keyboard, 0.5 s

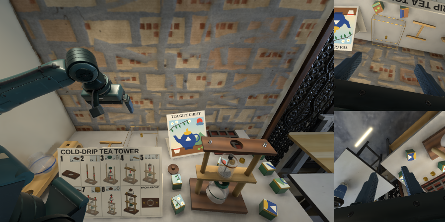R 469 354 77, 6 99 13, -88 -1 47, 49. L -192 260 409, 2 88 47, -100 1 4, 107. Base. Head 27 33. Camera 675, 0 55 84, 100 0 0

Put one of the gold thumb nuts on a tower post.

B 9 -15 1.7
